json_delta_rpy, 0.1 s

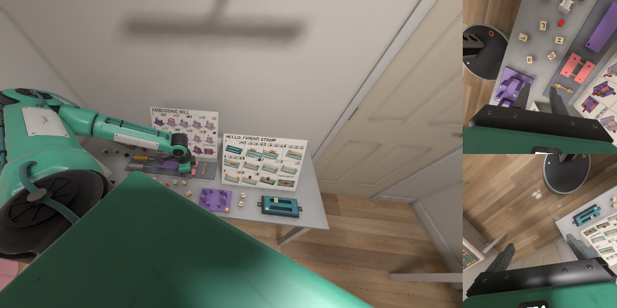R 406 -410 494, 0 0 -100, 0 100 0, 110. L 372 410 164, 0 0 -100, 79 61 0, 40. Base. Head 29 52. Camera 120 36 821, 54 30 -78, 48 -88 0

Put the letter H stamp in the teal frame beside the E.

{"left": {"position": {"x": -5.0, "y": 16.7, "z": -12.1}, "rotation": {"roll": -0.1, "pitch": 0.0, "yaw": 0.6}}}
